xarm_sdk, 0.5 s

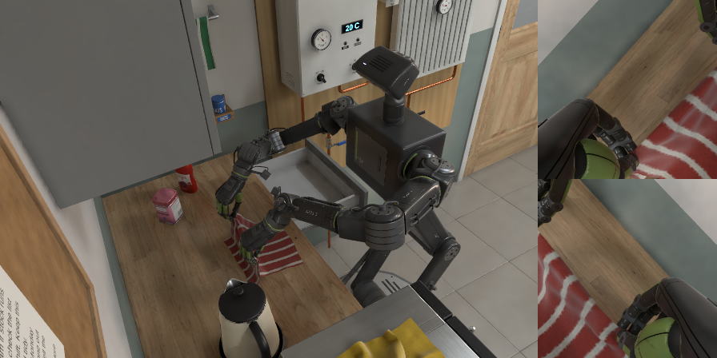R 545 -149 1024, 6 3 -100, 95 30 7, 0, tips 17 46 121, 20 59 125, 4 56 124, -13 54 122, -28 55 109. L 550 48 1023, 6 -1 -100, -96 27 -6, 0, tips 15 -44 122, 19 -57 125, 3 -56 125, -13 -51 122, -27 -53 109. Base. Camera 798 879 2002, -28 -73 -62, -90 43 -9
right.set_servo_cartesian([544.6, -148.8, 1023.5, 176.1, -0.3, 107.3])
right.set_gripper_position(0)
right.move_thumb(16.6, 46.1, 121.1)
right.move_index(20.3, 58.8, 124.7)
right.move_middle(3.8, 56.0, 123.9)
right.move_ring(-12.8, 53.7, 122.0)
right.move_little(-27.5, 55.1, 109.0)
left.set_servo_cartesian([550.3, 48.3, 1023.3, -176.7, 0.4, -105.9])
left.set_gripper_position(0)
left.move_thumb(15.1, -43.6, 122.3)
left.move_index(18.9, -56.9, 124.9)
left.move_middle(3.1, -56.3, 124.8)
left.move_ring(-12.8, -51.3, 121.8)
left.move_little(-27.2, -52.9, 109.3)
base.move(0.0, 0.0, 0.0)

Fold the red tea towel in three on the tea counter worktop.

right.set_servo_cartesian([522.3, -148.6, 1023.2, 175.7, -0.3, 107.8])
right.move_thumb(18.9, 65.5, 110.9)
right.move_index(19.8, 43.2, 118.5)
right.move_middle(4.4, 50.2, 121.2)
right.move_ring(-12.8, 53.6, 122.0)
right.move_little(-27.6, 55.4, 109.0)
left.set_servo_cartesian([527.2, 44.0, 1024.3, -176.1, 0.1, -105.9])
left.set_gripper_position(3)
left.move_thumb(18.5, -67.5, 110.3)
left.move_index(19.6, -41.3, 118.7)
left.move_middle(4.0, -48.0, 120.8)
left.move_ring(-12.8, -51.2, 121.8)
left.move_little(-27.1, -52.8, 109.3)
